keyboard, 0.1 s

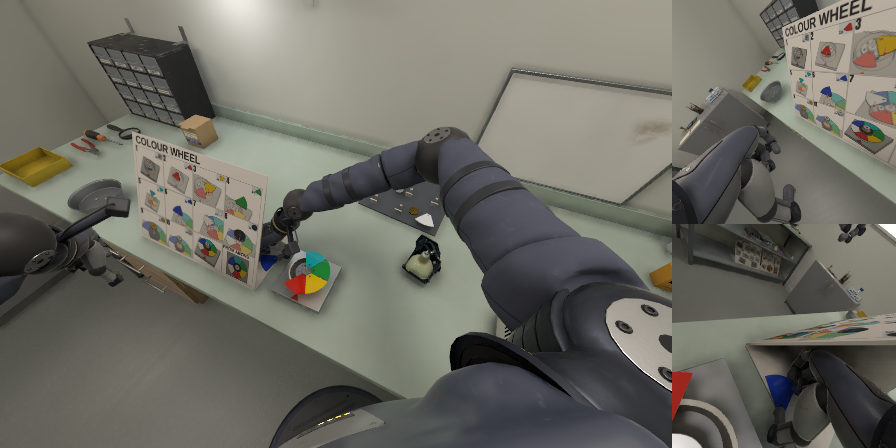R -186 600 371, 0 100 0, -99 0 -11, 28, tips 16 18 107, 16 77 108, 7 44 66, -10 41 59, -22 41 54. L -428 422 246, 0 100 0, 70 0 -72, 30, tips 16 -16 107, 16 -78 107, 6 -43 74, -10 -40 66, -21 -39 60. Head -24 50. Camera 601, 0 77 64, 100 0 0

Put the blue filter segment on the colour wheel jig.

R> d1 r1 w2 x15
